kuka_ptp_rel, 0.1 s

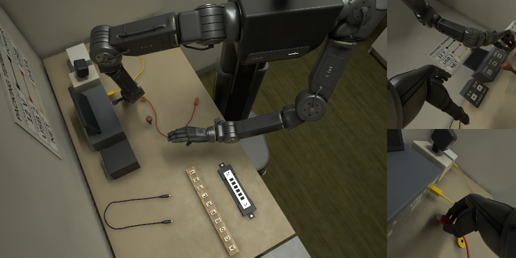R joints -37 82 -56 94 52 -40 -152, -63 -532 45, 2 -9 -100, -98 -20 0, 11, tips 12 25 104, 19 49 105, 5 50 104, -9 36 47, -18 35 43. L joints 38 -13 -112 62 -133 -20 168, 219 -334 144, 5 -74 -67, 20 67 -72, 81, tips 13 10 103, 18 -89 104, 3 -90 105, -11 -90 102, -24 -88 86. Torso joints 866. Base. Camera 663 -358 1198, -41 7 -91, 16 99 1

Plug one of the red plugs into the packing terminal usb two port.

R: PTP_REL {A1 -0.19, A2 0.29, A3 -0.09, A4 -0.28, A5 0.06, A6 1.03, A7 -0.35}
R: GRIP(0.5)
